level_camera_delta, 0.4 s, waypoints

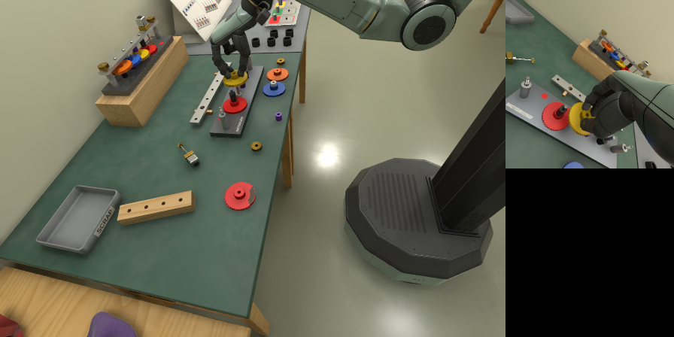R -110 384 658, -4 100 1, -97 -5 22, 15, tips 19 39 149, 31 73 150, 8 72 150, -13 52 68. Base. Camera 1310, -12 78 61, 99 15 0

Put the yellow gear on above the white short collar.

R500504500500500500485t502508498i499494498m500498499r500500500 B500500500
